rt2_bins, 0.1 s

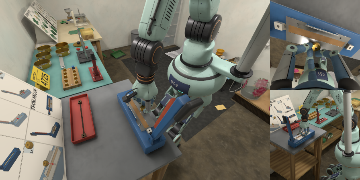R 353 70 75, 0 0 -100, -39 -92 0, 15, tips 0 -16 145, -10 13 134, -10 -12 137. Base. Camera 586 341 498, -42 -61 -67, -81 58 -2

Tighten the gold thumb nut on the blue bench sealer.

0 128 128 128 128 128 126 255 128 125 131 125 131 126 124 131 132 128 128 128
